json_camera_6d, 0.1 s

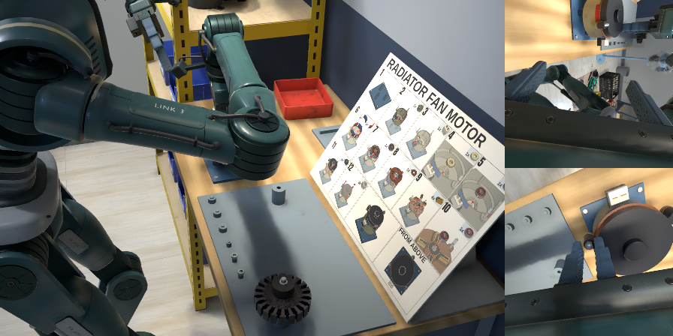R -53 -74 1129, 0 81 58, -15 -58 80, 16. L -206 -257 1291, 40 89 -23, -4 -24 -97, 110. Base. Camera 711, 1 -82 -57
{"right": {"position": [-0.053, -0.074, 1.129], "rotation": [-0.988, 0.088, -0.127, -0.154, -0.576, 0.803], "gripper": 0.016}, "left": {"position": [-0.206, -0.257, 1.291], "rotation": [0.915, -0.399, 0.056, -0.044, -0.235, -0.971], "gripper": 0.110}, "base": [0.000, 0.000, 0.000]}

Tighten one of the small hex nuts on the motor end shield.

{"right": {"position": [-0.053, -0.074, 1.129], "rotation": [-0.911, 0.241, -0.335, -0.413, -0.527, 0.743], "gripper": 0.016}, "left": {"position": [-0.206, -0.257, 1.291], "rotation": [0.915, -0.399, 0.056, -0.043, -0.235, -0.971], "gripper": 0.110}, "base": [0.000, 0.000, 0.000]}
